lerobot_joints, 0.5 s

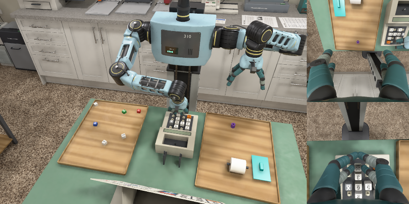R joints 67 9 -81 89 92 -100 -10, 327 39 67, -42 0 -91, 0 100 0, 0, tips 19 -5 130, 19 6 130, -19 15 130, -19 -15 131. L joints 105 77 -73 120 -70 115 -42, 357 314 300, 0 0 -100, 0 -100 0, 112, tips 19 66 131, 19 -66 131, -19 -66 131, -19 66 131. Torso joints 726. Base. Camera 1225 159 909, -73 -20 -66, -24 97 -4
{"right_j1.pos": 67.3, "right_j2.pos": 9.2, "right_j3.pos": -80.7, "right_j4.pos": 89.4, "right_j5.pos": 92.0, "right_j6.pos": -99.8, "right_j7.pos": -9.6, "right_grip.pos": 0, "right_thumb_x.pos": 18.6, "right_thumb_y.pos": -5.4, "right_thumb_z.pos": 129.9, "right_index_x.pos": 18.6, "right_index_y.pos": 6.0, "right_index_z.pos": 129.9, "right_middle_x.pos": -18.6, "right_middle_y.pos": 15.0, "right_middle_z.pos": 130.5, "right_ring_x.pos": -18.6, "right_ring_y.pos": -15.3, "right_ring_z.pos": 130.5, "left_j1.pos": 105.0, "left_j2.pos": 77.0, "left_j3.pos": -73.2, "left_j4.pos": 120.2, "left_j5.pos": -69.9, "left_j6.pos": 114.8, "left_j7.pos": -41.8, "left_grip.pos": 100, "left_thumb_x.pos": 18.6, "left_thumb_y.pos": 66.1, "left_thumb_z.pos": 131.0, "left_index_x.pos": 18.6, "left_index_y.pos": -66.1, "left_index_z.pos": 131.0, "left_middle_x.pos": -18.6, "left_middle_y.pos": -66.1, "left_middle_z.pos": 131.0, "left_ring_x.pos": -18.6, "left_ring_y.pos": 66.1, "left_ring_z.pos": 131.0, "t1.pos": 726.2, "forward.pos": 0.0, "left.pos": 0.0, "turn_left.pos": 0.0}

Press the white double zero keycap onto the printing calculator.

{"right_j1.pos": 67.0, "right_j2.pos": 9.3, "right_j3.pos": -80.9, "right_j4.pos": 89.4, "right_j5.pos": 91.7, "right_j6.pos": -99.5, "right_j7.pos": -9.6, "right_grip.pos": 0, "right_thumb_x.pos": 18.6, "right_thumb_y.pos": 1.5, "right_thumb_z.pos": 126.9, "right_index_x.pos": 18.6, "right_index_y.pos": -5.6, "right_index_z.pos": 124.1, "right_middle_x.pos": -18.6, "right_middle_y.pos": 1.9, "right_middle_z.pos": 125.6, "right_ring_x.pos": -18.6, "right_ring_y.pos": -1.8, "right_ring_z.pos": 125.3, "left_j1.pos": 105.0, "left_j2.pos": 77.0, "left_j3.pos": -73.2, "left_j4.pos": 120.2, "left_j5.pos": -69.9, "left_j6.pos": 114.8, "left_j7.pos": -41.8, "left_grip.pos": 100, "left_thumb_x.pos": 18.6, "left_thumb_y.pos": 66.1, "left_thumb_z.pos": 131.0, "left_index_x.pos": 18.6, "left_index_y.pos": -66.1, "left_index_z.pos": 131.0, "left_middle_x.pos": -18.6, "left_middle_y.pos": -66.1, "left_middle_z.pos": 131.0, "left_ring_x.pos": -18.6, "left_ring_y.pos": 66.1, "left_ring_z.pos": 131.0, "t1.pos": 726.2, "forward.pos": 0.1, "left.pos": 0.1, "turn_left.pos": 0.0}
